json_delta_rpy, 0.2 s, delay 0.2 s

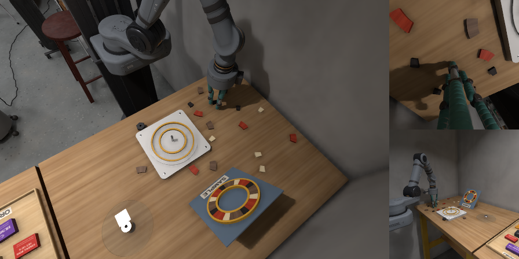R 457 195 18, 0 0 -100, 22 -98 0, 26. Base. Camera 785 -159 681, -37 28 -89, 57 82 2

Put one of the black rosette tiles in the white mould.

{"arm": {"position": {"x": 0.4, "y": -0.6, "z": 12.0}, "grip": 0.17}}
